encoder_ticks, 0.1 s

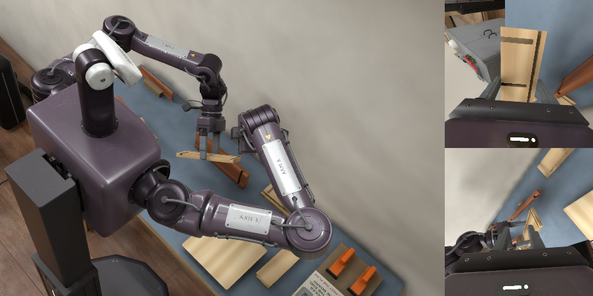R joints 119 65 -99 132 -66 9 24, 440 -137 322, 33 37 -87, -58 -64 -50, 39. L joints 87 22 -97 86 -63 39 84, 410 -55 192, -48 -51 -71, 80 6 -59, 74. Torso joints 819. Base. Camera -322 -585 1367, 52 35 -78, 68 -72 13
3400,2787,917,3545,1298,2154,2325,39,3042,2298,945,3022,1326,2497,3003,74,819,0,0,2048

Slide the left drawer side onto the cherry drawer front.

3399,2787,916,3545,1299,2153,2325,39,3030,2292,975,2953,1292,2591,3141,65,820,0,0,2048
